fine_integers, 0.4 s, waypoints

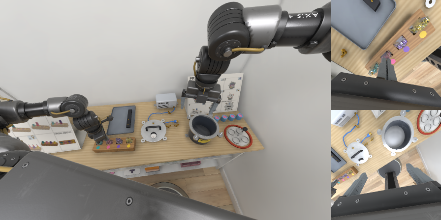R 456 -34 1134, 0 0 -100, 0 -100 0, 110. L 321 434 876, 5 2 -100, -67 -74 -5, 1. Base. Camera 125 19 1490, 62 16 -77, 25 -97 0
45578,-3371,113434,31415,2,-2,11000,32083,43420,87572,-28949,11261,-696,110,0,0,0

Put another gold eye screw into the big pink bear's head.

45579,-3372,113428,31412,3,24,11000,31991,43406,87500,-21062,22656,-418,0,-9,15,2
